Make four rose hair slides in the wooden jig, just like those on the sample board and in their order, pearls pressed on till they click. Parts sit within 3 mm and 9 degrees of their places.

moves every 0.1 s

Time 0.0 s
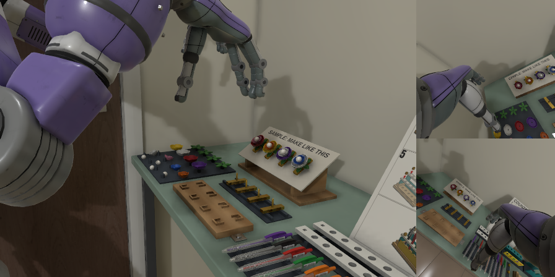C516 R506522387500600500585500553096t515488623i521606624m504606625r487607622e457528333 L501510490500600500415500447096t515512623i521394624m504394625r487393622e431516489

hold
B500499500
B500496500
B499492500
B499489500
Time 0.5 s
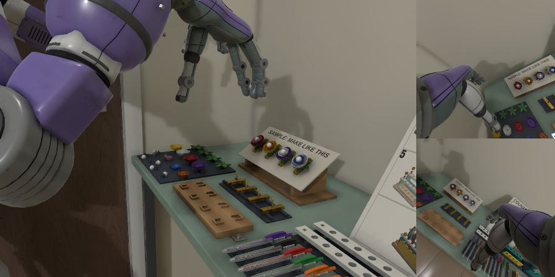C516 R507522385500600500585500553096t515488623i521606624m504606625r487607622e457528331 L502510489500600500415500447096t515512623i521394624m504394625r487393622e432516488

B499485500
B499481500
B498478500
B498475500
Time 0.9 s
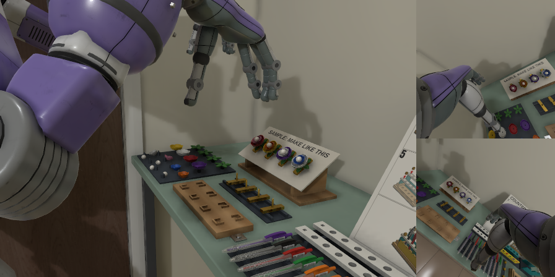C516 R511522378500600500585500553096t515488623i521606624m504606625r487607622e461528325 L505510482500600500415500447096t515512623i521394624m504394625r487393622e435516481

B498472500
B498470500
B497467500
B497465500
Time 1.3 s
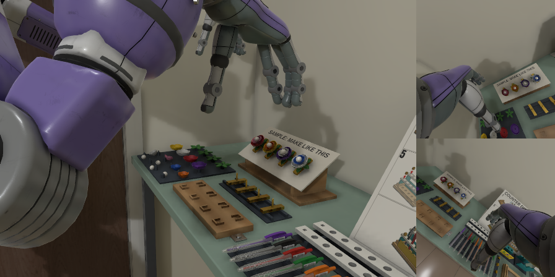C516 R517522367500600500585500553096t515488623i521606624m504606625r487607622e467528313 L511510471500600500415500447096t515512623i521394624m504394625r487393622e441516469

B497464500
B497462500
B497462500
B497461500
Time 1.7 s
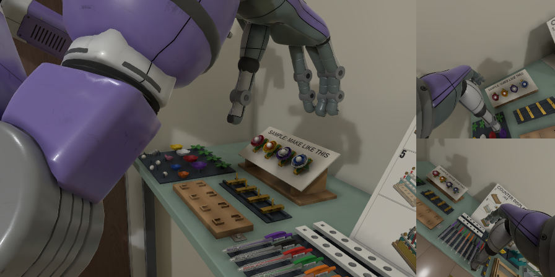C516 R524522353500600500585500553096t515488623i521606624m504606625r487607622e474528299 L519510456500600500415500447096t515512623i521394624m504394625r487393622e449516455

B497461500
B497461500
B497462500
B497463500
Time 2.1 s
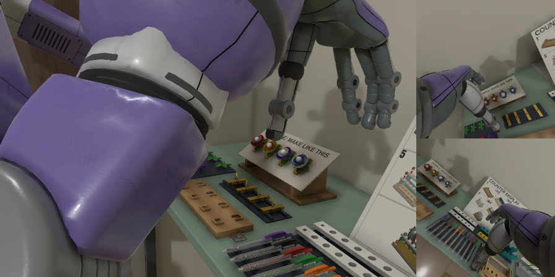C516 R532522337500600500585500553096t515488623i521606624m504606625r487607622e482528284 L527510441500600500415500447096t515512623i521394624m504394625r487393622e457516440

B497464500
B497466500
B498469500
B498471500
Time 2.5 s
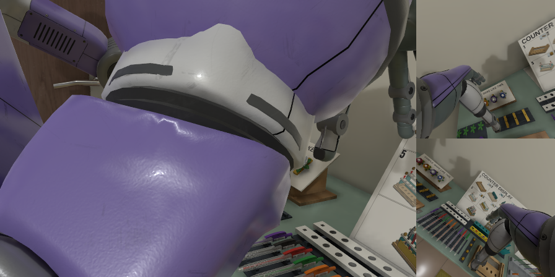C516 R539522324500600500585500553096t515488623i521606624m504606625r487607622e489528271 L533510428500600500415500447096t515512623i521394624m504394625r487393622e463516427

B498473501
B498476501
B498480500
B499483499
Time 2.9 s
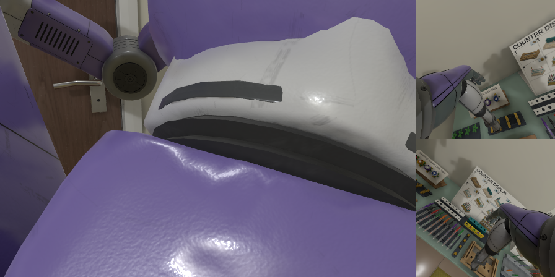C516 R543522316500600500585500553096t515488623i521606624m504606625r487607622e494528262 L538510420500600500415500447096t515512623i521394624m504394625r487393622e468516418

B499487500
B499490500
B500494500
hold
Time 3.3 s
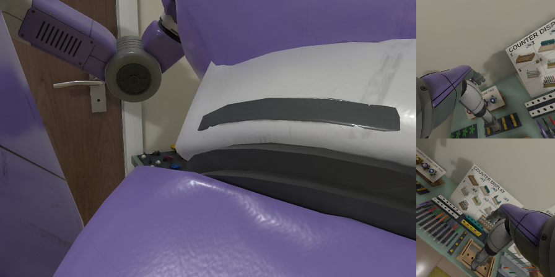C516 R546522311500600500585500553096t515488623i521606624m504606625r487607622e496528258 L540510415500600500415500447096t515512623i521394624m504394625r487393622e470516414

hold
hold
hold
hold
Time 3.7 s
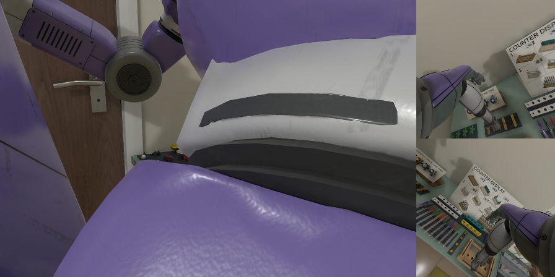C516 R546522311500600500585500553096t515488623i521606624m504606625r487607622e496528258 L540510415500600500415500447096t515512623i521394624m504394625r487393622e470516414

hold
hold
hold
Lm500502500
Li498500500m500519499r500511501
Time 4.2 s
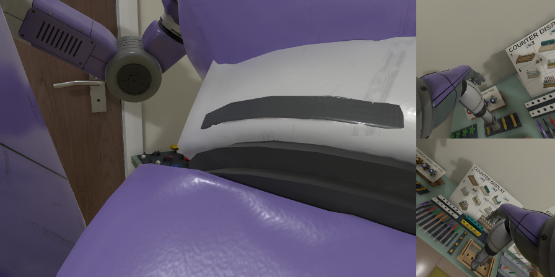C516 R546522311500600500585500553096t515488623i521606624m504606625r487607622e496528258 L540510415500600500415500447096t515512623i521394624m504394625r487393622e470516414

Li496500500m500544485r500542494
Li495500500m502554462r502563467
Lm502539457r503548448
Li498500500m502515471r502520458
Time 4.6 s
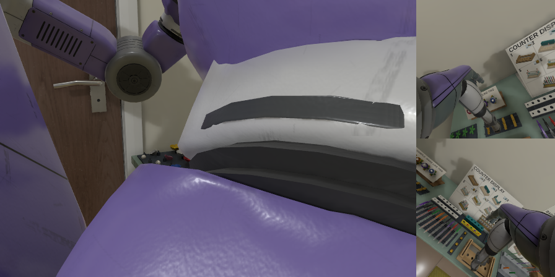C516 R546522311500600500585500553096t515488623i521606624m504606625r487607622e496528258 L540510415500600500415500447072t515512623i516396624m506455584r490460579e470516414

Lm501504488r501502479
Lm500501494r500500492
Li500501500m500500496
R500497500 L499500503500501500500t500494502i500506502
